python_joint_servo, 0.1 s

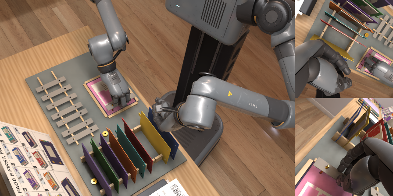R joints 8 58 -44 131 55 -51 -17, 393 -99 58, 1 3 -100, 31 95 3, 6, tips 17 37 122, 25 58 123, 6 61 123, -14 43 57. L joints 30 57 -23 125 99 -91 111, 432 85 257, -50 -79 -36, -34 -20 92, 5, tips 17 -36 124, 24 -58 124, 6 -58 124, -14 -58 121. Torso joints 731. Camera 903 357 1091, -47 -31 -83, -63 77 6
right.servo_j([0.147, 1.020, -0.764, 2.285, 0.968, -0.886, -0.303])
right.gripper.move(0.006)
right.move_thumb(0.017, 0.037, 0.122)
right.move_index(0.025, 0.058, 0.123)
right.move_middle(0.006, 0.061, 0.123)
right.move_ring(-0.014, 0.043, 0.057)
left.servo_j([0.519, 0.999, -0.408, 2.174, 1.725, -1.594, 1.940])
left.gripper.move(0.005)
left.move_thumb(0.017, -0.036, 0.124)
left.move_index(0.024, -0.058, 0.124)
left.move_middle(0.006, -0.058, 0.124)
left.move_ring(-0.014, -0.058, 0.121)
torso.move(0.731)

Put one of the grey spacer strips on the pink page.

right.servo_j([0.146, 1.019, -0.766, 2.282, 0.966, -0.884, -0.304])
right.gripper.move(0.000)
right.move_thumb(0.018, 0.047, 0.119)
right.move_index(0.025, 0.054, 0.122)
right.move_middle(0.006, 0.056, 0.121)
right.move_ring(-0.013, 0.043, 0.057)
left.move_thumb(0.017, -0.036, 0.123)
left.move_index(0.024, -0.057, 0.124)
left.move_middle(0.006, -0.058, 0.125)
